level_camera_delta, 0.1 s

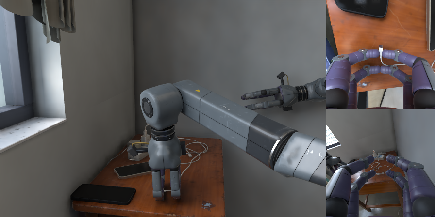R 324 206 1055, -98 18 9, 13 27 95, 29, tips 22 -25 176, 22 24 176, -22 24 176, -22 -24 176. L 15 385 694, 9 98 20, 6 -20 98, 4, tips 22 11 155, 22 -12 156, -22 -8 154, -22 7 154. Camera 1132, 0 21 98, 100 0 0

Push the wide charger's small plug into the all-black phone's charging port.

R500500500500500500501t500500500i500500500m500500500r500500500 L499498499497501500496t500497499i500508495m500505497r500495497
